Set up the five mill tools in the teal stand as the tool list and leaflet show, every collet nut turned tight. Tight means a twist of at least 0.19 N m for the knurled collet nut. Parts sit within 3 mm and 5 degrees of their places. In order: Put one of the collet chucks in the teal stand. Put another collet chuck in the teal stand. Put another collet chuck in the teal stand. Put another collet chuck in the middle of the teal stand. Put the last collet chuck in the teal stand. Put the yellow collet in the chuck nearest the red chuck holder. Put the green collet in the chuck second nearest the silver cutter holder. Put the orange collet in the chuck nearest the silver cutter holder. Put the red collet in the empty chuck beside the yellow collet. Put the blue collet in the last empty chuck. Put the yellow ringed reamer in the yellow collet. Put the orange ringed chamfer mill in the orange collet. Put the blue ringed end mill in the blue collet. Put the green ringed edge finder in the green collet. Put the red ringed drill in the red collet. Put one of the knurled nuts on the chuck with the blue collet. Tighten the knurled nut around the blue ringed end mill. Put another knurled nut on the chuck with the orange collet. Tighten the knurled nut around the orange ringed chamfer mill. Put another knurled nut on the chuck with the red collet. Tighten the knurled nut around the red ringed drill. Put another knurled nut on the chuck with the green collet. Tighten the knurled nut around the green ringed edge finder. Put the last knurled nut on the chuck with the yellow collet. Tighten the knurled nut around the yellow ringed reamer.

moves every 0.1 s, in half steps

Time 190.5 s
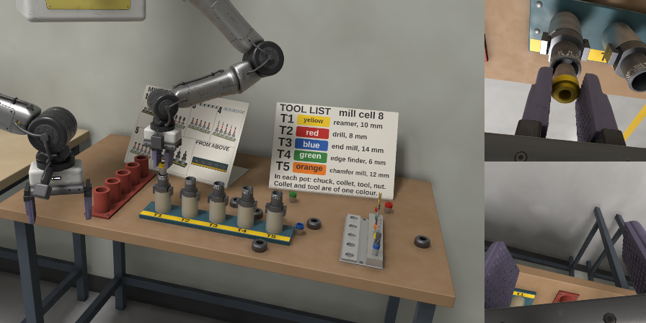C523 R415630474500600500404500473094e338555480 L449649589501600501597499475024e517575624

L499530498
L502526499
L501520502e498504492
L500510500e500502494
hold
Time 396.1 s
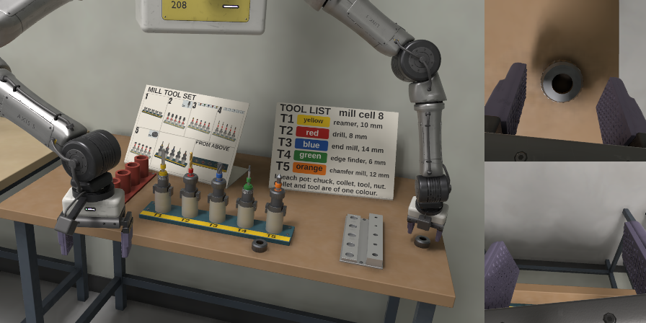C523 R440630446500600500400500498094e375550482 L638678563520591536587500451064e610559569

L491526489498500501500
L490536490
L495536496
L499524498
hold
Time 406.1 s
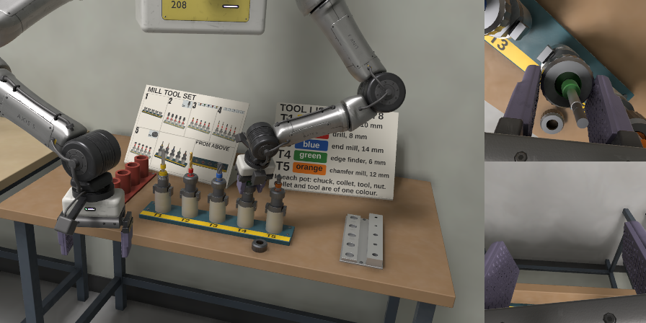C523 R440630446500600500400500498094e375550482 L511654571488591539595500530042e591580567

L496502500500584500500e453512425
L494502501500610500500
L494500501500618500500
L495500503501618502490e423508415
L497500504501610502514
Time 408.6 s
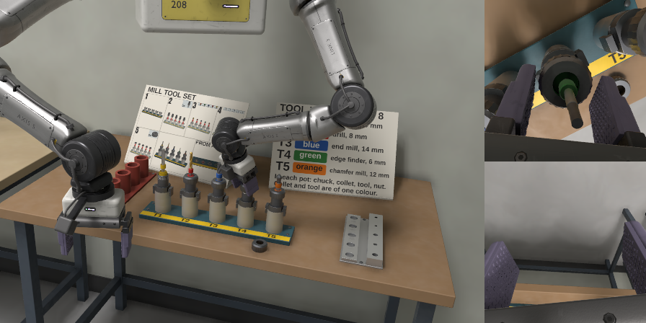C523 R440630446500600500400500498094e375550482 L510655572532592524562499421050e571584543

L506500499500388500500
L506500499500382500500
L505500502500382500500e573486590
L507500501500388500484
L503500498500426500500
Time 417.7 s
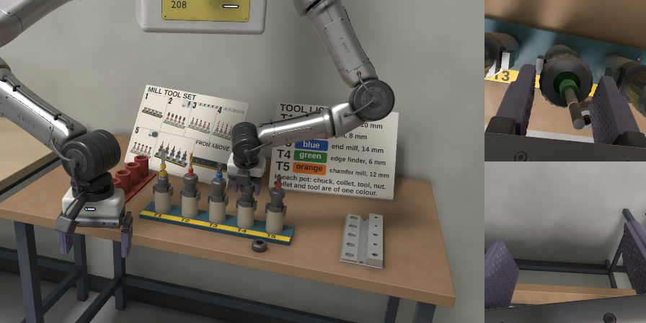C523 R440630446500600500400500498094e375550482 L511655571505591540599500488050e582583555

L507500501500388500484e564484590
L503500501498426501500
L502500499498468501500
L497500499
L500500500500498500500
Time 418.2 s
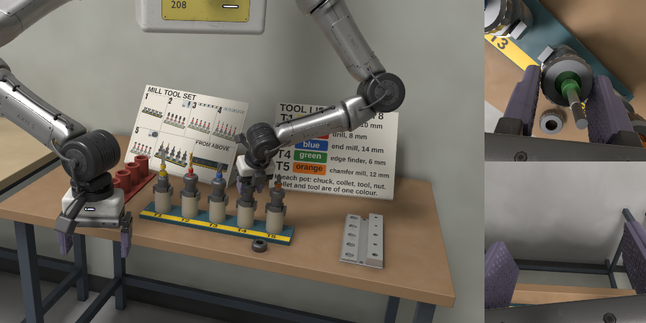C523 R440630446500600500400500498094e375550482 L511655571487592538595500532042e591580568

hold
hold
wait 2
L498500501500546500500
L496500500500590500500
L494502501502614499500e435514404
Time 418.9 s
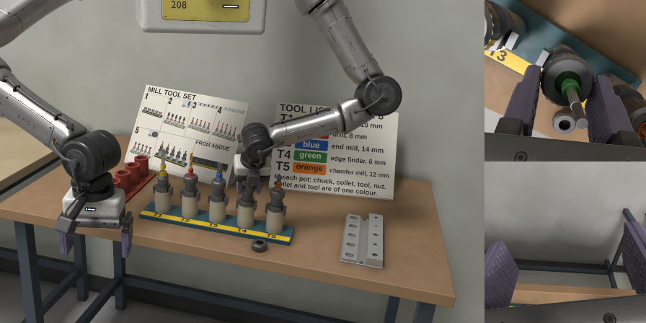C523 R440631446500600500400500498094e375550482 L511655571495592539599500512042e587582561

L495500503501616502500
L496500505501618502500
L497502504500612500515e424504426
L499502503502572499508
L503500501502524499500
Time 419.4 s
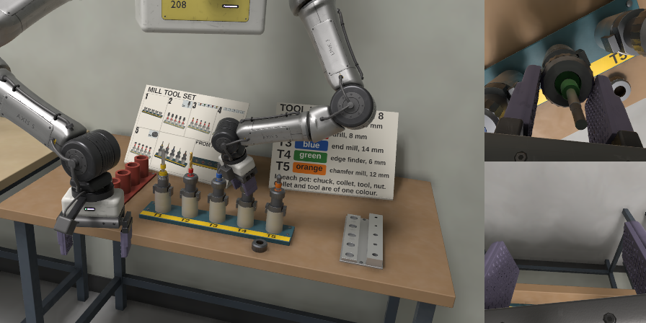C523 R440630446500600500400500498094e375550482 L509655572533592524560499420043e569584541

L504500500501462502500
L502500499501414502500
L506500499500388500500e576494574
L505500497500382500500
L505500497498382501500
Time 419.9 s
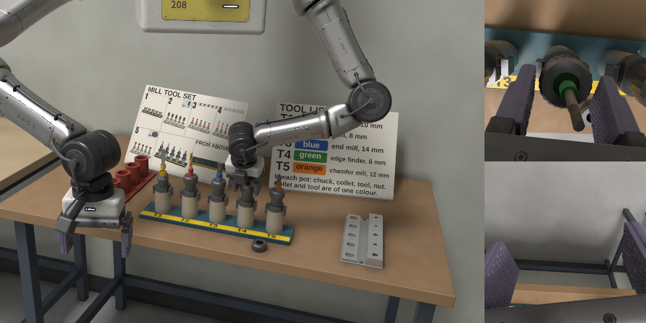C523 R440631446500600500400500498094e375550482 L511655571514591538594499467050e582583555

L507500501498388501484e564484590
L505500502500426500500
L502500499501474502500
L495500498499536503500
L493500499498584501500
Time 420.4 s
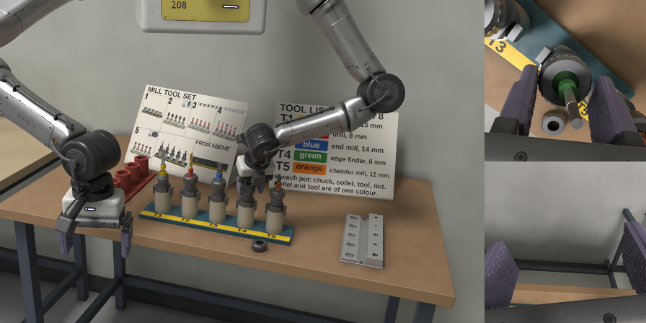C523 R440630446500600500400500498094e375550482 L511655571491592539598501521042e590581565

L494500501499610498500e436514410
L495500503502618499500
L496500505502618499500
L497500504502610499514e424504426
L499500503502572499508
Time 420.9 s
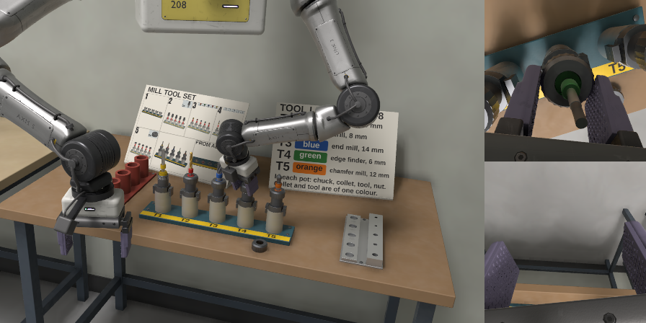C523 R440630446500600500400500498094e375550482 L510655572530592527569499427042e571584544

L503500501500524500500
L504500500501464502500
L505500497501414502500
L506500499500388500500e575494573
L506500499500382500500
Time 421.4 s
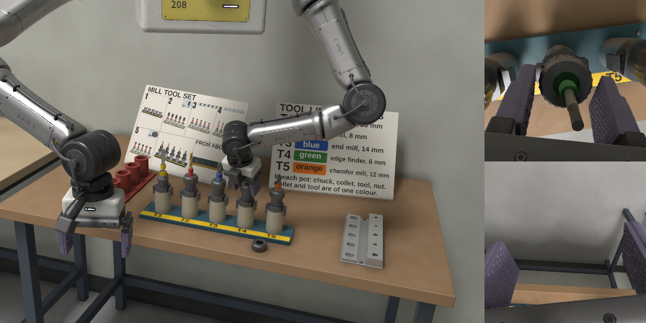C523 R440631446500600500400500498094e375550482 L510655572518591536590500457050e578583551

L506500499500382500500
L506500499500390500484e563484591
L504500500498426501500
L500500500498474501500
L496500500499536503500
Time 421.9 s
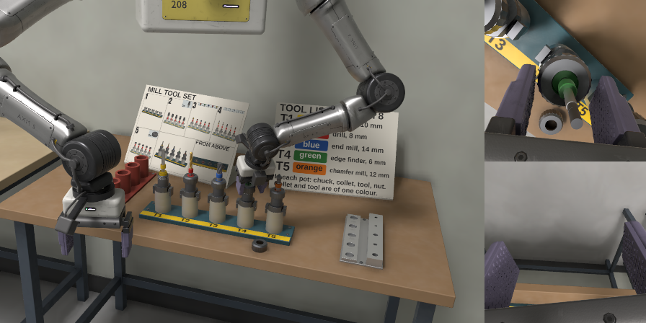C523 R440630446501600500400501498094e375550482 L512655571488592538595499530050e591581568

L493500499500584500500e455512424
L496502500500610500500
L494502501500616500500
L496500505500618500500e423508417
L497500504500612500514
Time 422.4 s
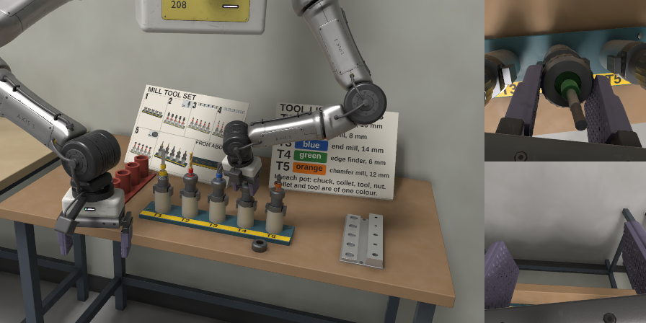C523 R440630446500600500400500498094e375550482 L510655571520592535588499452041e575584548

L499500503502574499509
L503500501502524499500
L503500498501462502500
L503500498501414502500e561496551
L506500499500390500500
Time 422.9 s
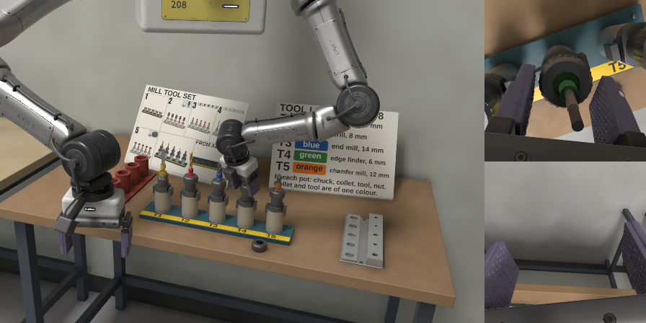C523 R440631446500600500400500498094e375550482 L510655572524592532580500439050e575584547

L505500497500382500500
L506500499500382500500e571486591
L507500501500388500484
L504500500498426501500
L503502501498474501500
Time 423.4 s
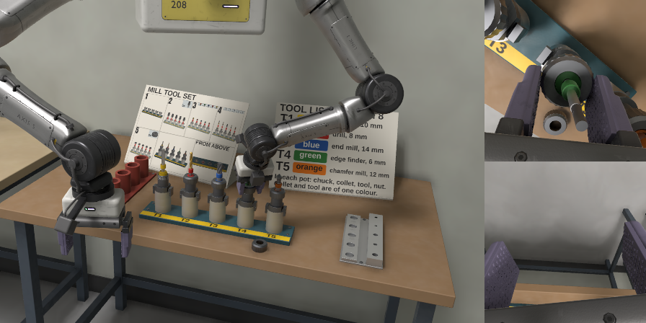C523 R440630446500600500400500498094e375550482 L511655571489592539596500529041e591581568

L498502501500536500500
L496502500500584500500e455512424
L494502501500610500490
L495502503500618500500
L496502505500620500500e422508415
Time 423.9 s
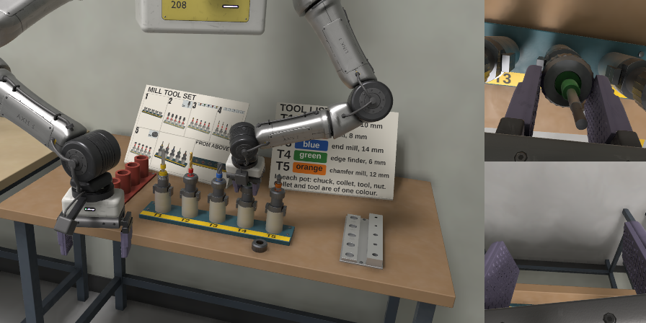C523 R440630446500600500400500498094e375550482 L510655571516592537593500462041e579584552

L497502504500612500515
L499500503500574500509
L501500502500526500500
L504500500501464502500
L503500498501416502500e558496550
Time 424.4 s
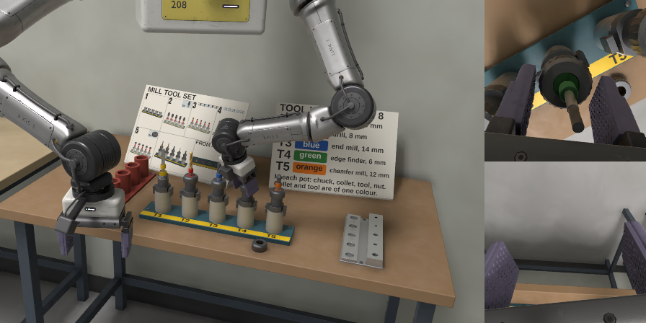C523 R440630446500600500400500498094e375550482 L510655572530592527567500426050e571584544

L506500499500390500500
L505500497500382500500
L506500499500380500500e571486591
L507500501500388500484
L504500500498426501500
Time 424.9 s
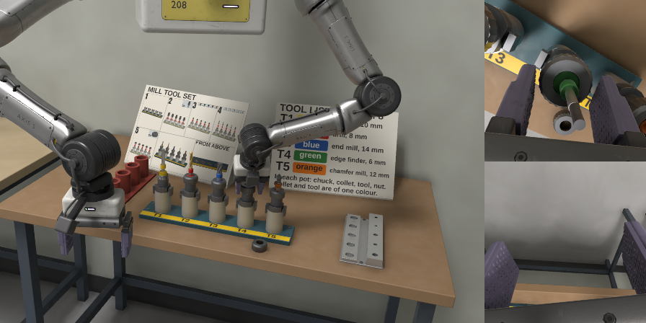C523 R440630446500600500400500498094e375550482 L511655571497591540600499509050e589581565

L501500502498476501500
L495500498498536501500
L492500498500584500500e455512424
L494502501500610500500
L495502503500618500500
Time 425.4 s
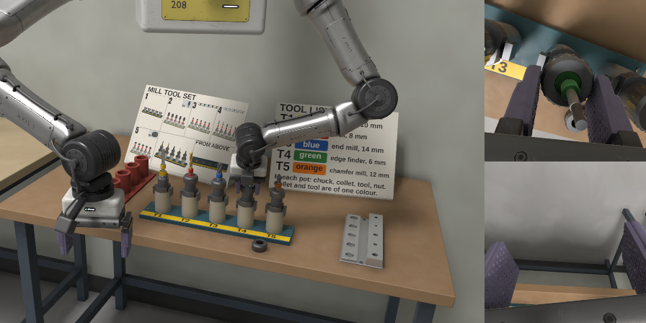C523 R440630446500600500400500498094e375550482 L511655571503592540600500492042e583583557

L496500505502620499500e422508415
L497500504502612499514
L499500503503572501508
L501500502503530501500
hold
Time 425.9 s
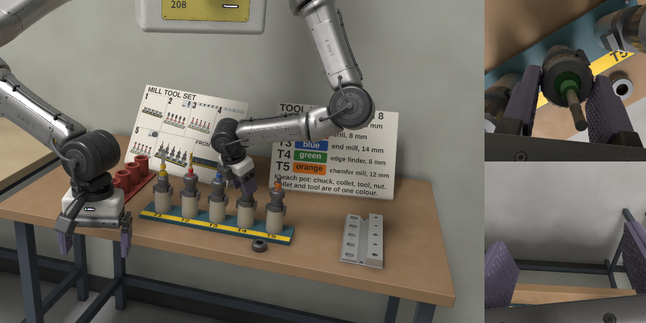C523 R440631446500600500400500498094e375550482 L510655572533591523558500419047e569584542

L500500500
hold
hold
hold
hold
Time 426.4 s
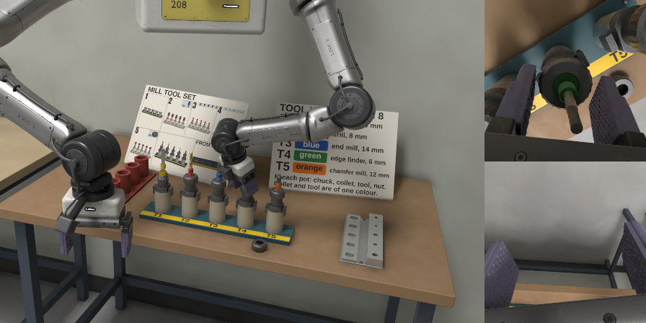C523 R440630446500600500400500498094e375550482 L510655572533591524558500419050e569584542

L502500499498456501500e529498523
L503500498498410501500
L508500498500388500500
L508500498500384500500e574490582
L506500499500382500500e571486586
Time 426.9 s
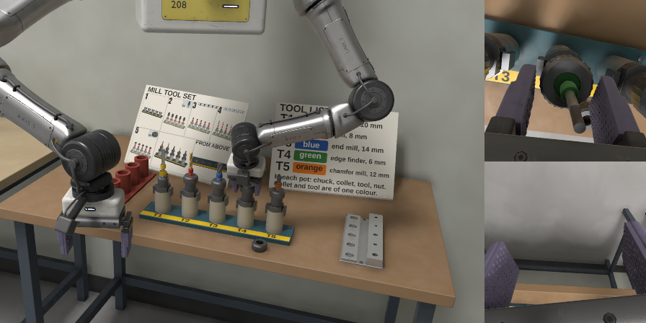C523 R440630446500600500400500498094e375550482 L511655571505592540599500488050e582583556

L506500499500388500484
L505500502500426500500
L503500501500474500500
L495500498499536503500
L493502499500584500500e455510424
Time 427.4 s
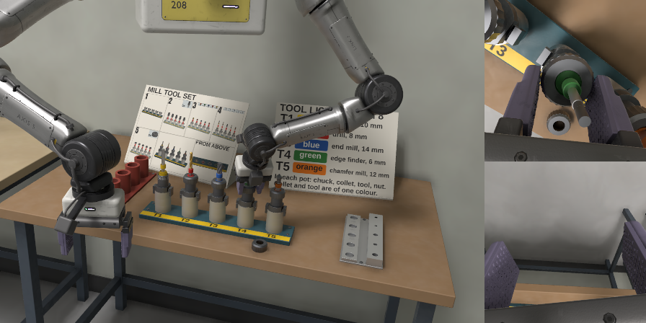C523 R440630446500600500400500498094e375550482 L511655571495592540599500513042e589581566

L494502501500610500500
L495502503500618500500
L496502505500618500500e423510417
L498502505502612499515
L500502504502574499508
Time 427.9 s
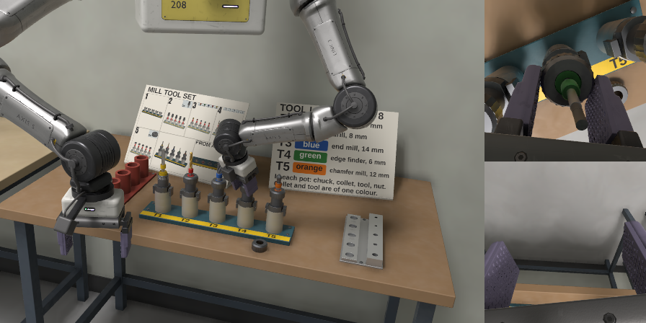C523 R440630446500600500400500498094e375550482 L509655572532592525563499423042e571584544

L503502501503526501500
L504500500501464502500
L503498496500414500500e559496552
L506500499500390500500
L506500499500382500500e576488581
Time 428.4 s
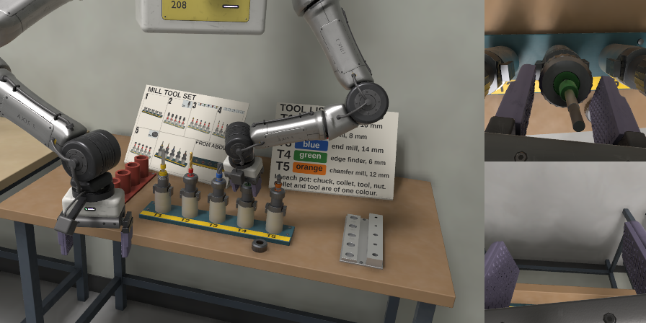C523 R440630446500600500400500498094e375550482 L511655571514591538594499467050e578584551

L507500501498382501500
L506500499498390501484
L504500500501428502500
L503502501500474500500
L498502501500536500500e483504466
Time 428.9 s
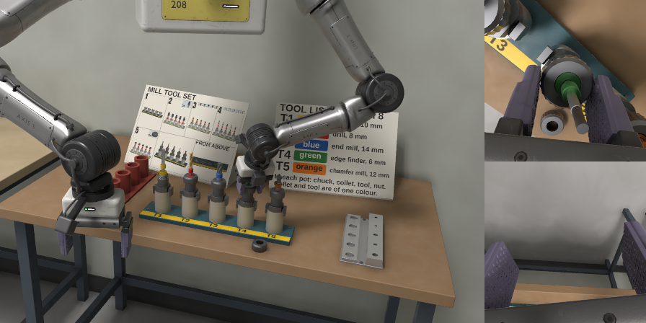C523 R440630446500600500400500498094e375550482 L511655571489591539596500528042e591581569

L496502500500584500500
L495502498500610500500
L494502501498618501500e428512409
L495502503499622503500
L497502502501614502515
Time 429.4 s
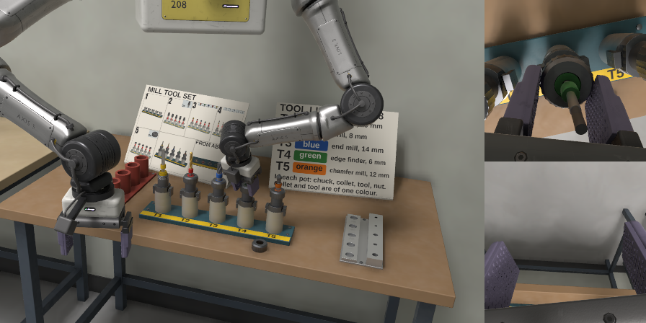C523 R440630446500600500400500498094e375550482 L510655572526592530576500435042e575584548

L499502503502574499508
L500500500500526500500
L503500498501464502500e525496516
L505500497501416502500
L506500499500390500500
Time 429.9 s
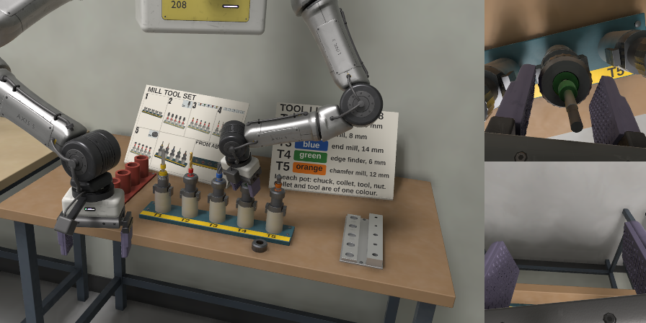C523 R440630446500600500400500498094e375550482 L510655571521592534585500448050e575584547

L504500500500384500500e575490584
L506502499500382500500
L506500499500388500484
L504500503500426500500e540488560
L503500501498474501500
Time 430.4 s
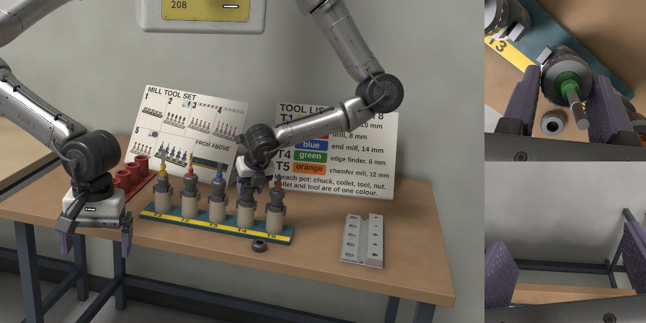C523 R440631446500600500400500498094e375550482 L511655571488591539595500531042e590581568

L497500499498538501500
L496500500500586500500
L494502501500610500490e438514411
L495500503500616500500
L496500505501618502500
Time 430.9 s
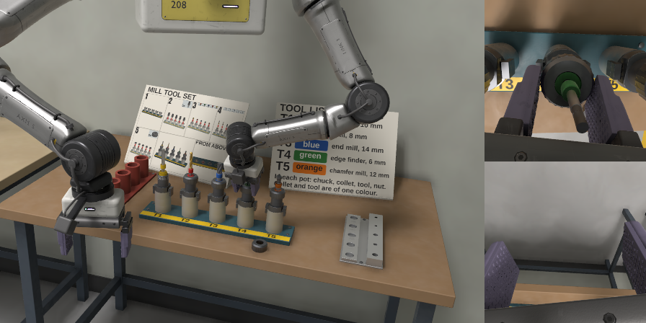C523 R440630446500600500400500498094e375550482 L510655571520592535588499452042e579584552

L497500504503612501514e426504425
L498500501502574499507
L499500498500526500500
L503500498500466500500
L503500498501418502500
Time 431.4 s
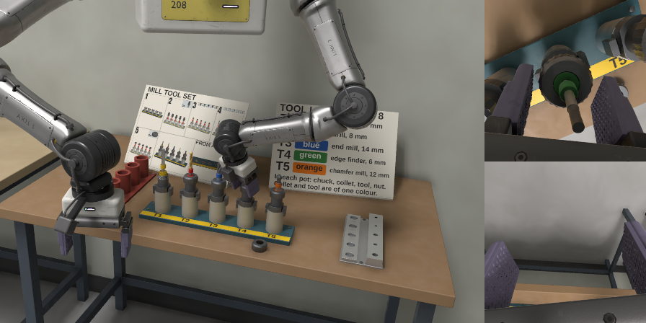C523 R440630446500600500400500498094e375550482 L510655571528591530574500432053e571584544

L506500499500390500500e573492574
L506500499500384500500
L506500499498382501500
L505502502498390501485e563484588
L505500502500426500500
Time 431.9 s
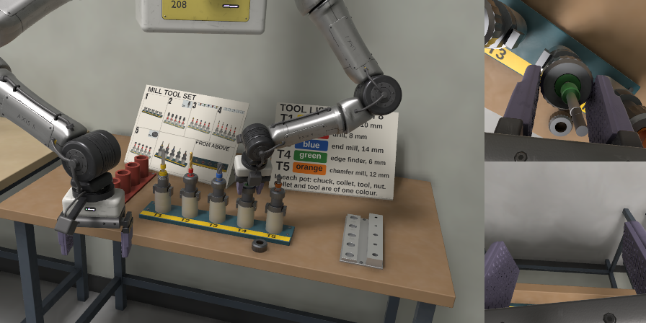C523 R440631446500600500400500498094e375550482 L511655571493592540598500518042e589582566

L503500498500472500500
L499500498500530500500
L497500499498574501500
L496502497498598501490e447514417
L496500500500600500500
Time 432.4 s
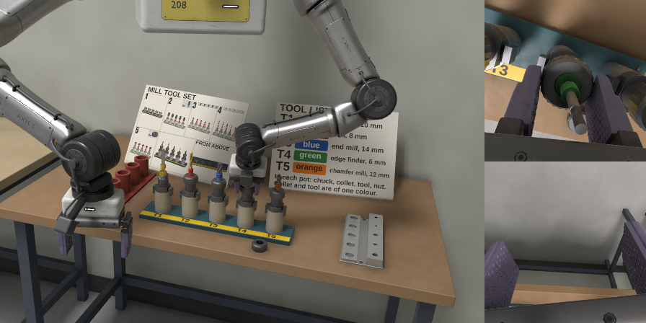C523 R440631446500600500400500498094e375550482 L510656571508592539598500480041e584583559

L497500499500570500500
L501500502500532500500
L502500499500512500500
L502500499
hold
hold
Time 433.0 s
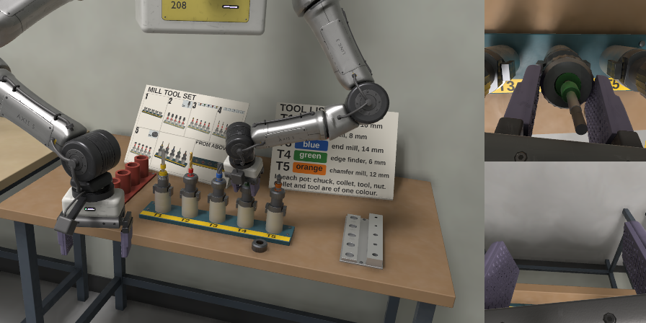C523 R440630446500600500400500498094e375550482 L510656571516592537591500460042e579584552

L502500499500518500500
L500500500500530500500
L500500500500524500500
hold
hold
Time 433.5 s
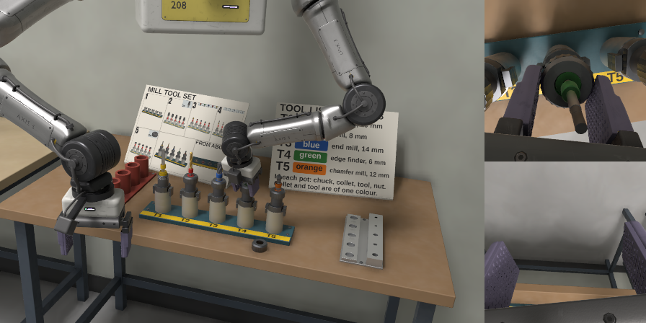C523 R440630446500600500400500498094e375550482 L510656571521592534585500448042e577584550

L503500501500518500500
L501500502500530500500
L500500500499524498500
hold
hold
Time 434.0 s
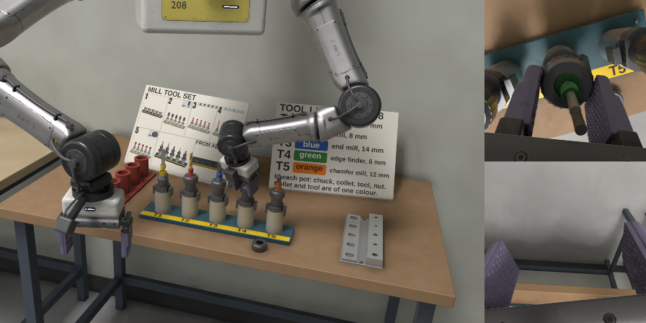C523 R440630446500600500400500498094e375550482 L510656572526592531577500436042e574585547

L502500499500514500500
L500500500500526500500e481498479
L500500500500522500500
hold
hold
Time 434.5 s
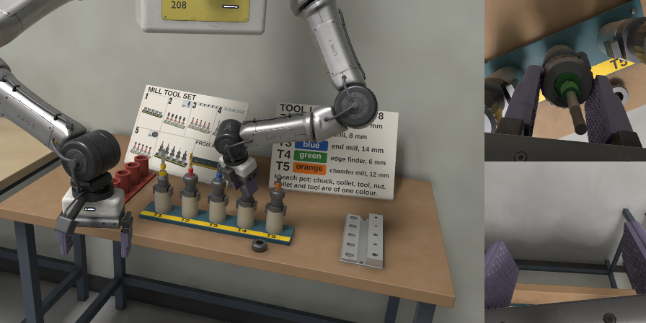C523 R440630446500600500400500498094e375550482 L510656572529592528569500428041e571584545

L500500500500518500500
L500500500500530500500
L500500500500526500500
hold
hold
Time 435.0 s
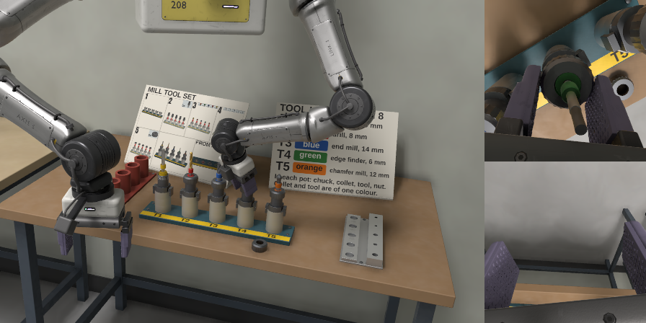C523 R440630446500600500400500498094e375550482 L509656572532592523559500419042e569585543

L502500499
L502500499500502500515
L502500499500502500508
hold
hold
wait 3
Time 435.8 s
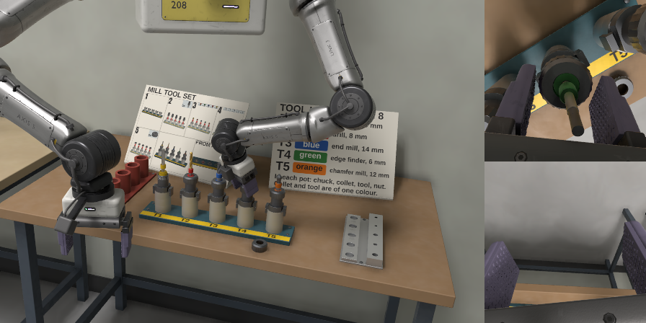C523 R440630446500600500400500498094e375550482 L510656572533592523558500419050e569584542

hold
R514508517503504501470 L494480497
R531520540504508500500 L489454492
R553532566509514500500 L493420495
R566540585511520499500 L503398496e516474475
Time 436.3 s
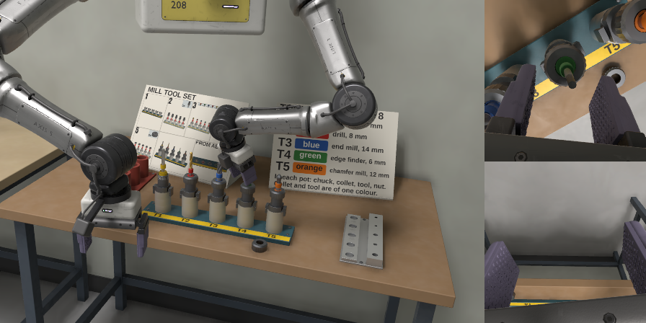C523 R446634453500600503400500504094e378554482 L508646571532592523558500419050e570583540

R574544596511522499500 L528396484498498501500e540458473
R578546598511522499500 L555410467496496505500
R581546599512522498500 L584446453493496508500
R580546602512522498500e555554520 L601480443492494511500
R577546601511522496500e555554524 L610500438492494511500
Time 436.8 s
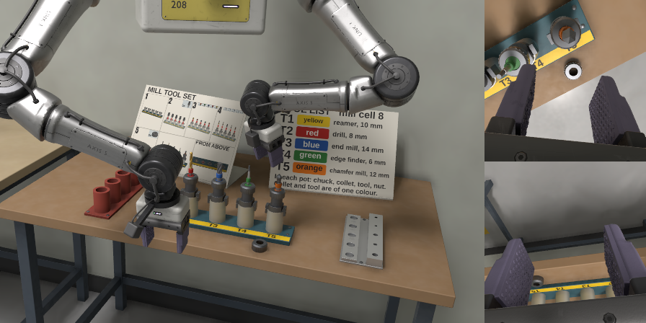C523 R466646479503599513403500524064e391568486 L524628562526594520561500420050e590566538

R577546597511522496500e556556530 L611504440491494512500
R577546597511520496500e557558537 L612504455489492513500
R578546598511520496500e560556542 L616504474487490514500e600420621
R579546600510522494500e560554549 L607506518486490517500
R577546601510522494500e561552555 L588506563485492518500e565440665
